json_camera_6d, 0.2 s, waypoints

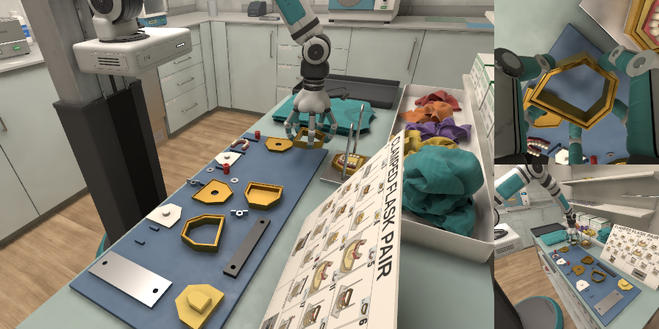R 189 -88 899, 4 84 54, -69 41 -59, 85, tips 0 -51 146, 49 -16 146, 31 41 146, -31 39 146, -48 -13 146. Base. Camera 496, -4 -84 -54
{"arm": {"position": [0.189, -0.088, 0.899], "rotation": [0.722, 0.352, -0.596, -0.691, 0.411, -0.594], "gripper": 0.085, "thumb": [0.000, -0.051, 0.146], "index": [0.049, -0.016, 0.146], "middle": [0.031, 0.041, 0.146], "ring": [-0.031, 0.039, 0.146], "little": [-0.048, -0.013, 0.146]}, "base": [0.000, 0.000, 0.000]}

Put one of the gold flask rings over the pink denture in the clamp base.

{"arm": {"position": [0.190, -0.089, 0.896], "rotation": [0.811, 0.295, -0.505, -0.584, 0.462, -0.668], "gripper": 0.070, "thumb": [0.000, -0.029, 0.140], "index": [0.018, -0.006, 0.136], "middle": [0.009, 0.017, 0.136], "ring": [-0.004, 0.025, 0.138], "little": [-0.017, -0.018, 0.138]}, "base": [0.000, 0.000, 0.000]}
